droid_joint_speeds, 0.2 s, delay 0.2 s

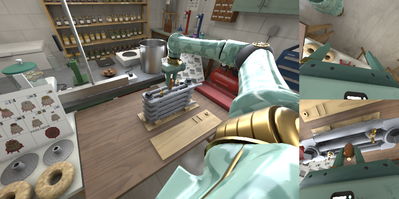R joints 128 79 -123 85 129 -106 53, 441 -552 226, 0 0 -100, 27 96 0, 29. L joints -15 82 47 134 159 -146 100, 298 399 289, -1 -1 -100, -1 100 -1, 110. Torso joints 310. Base. Head -46 40. Camera 136 -61 583, 53 -55 -65, -72 -69 0

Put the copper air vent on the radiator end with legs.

[0.05, 0.01, -0.03, 0.00, 0.01, -0.02, 2.10, 1.00, 0.00, -0.01, 0.01, 0.00, 0.01, -0.01, 0.00, 0.00, 0.000, 0.000, 0.000, 0.00, 0.00, 0.00]
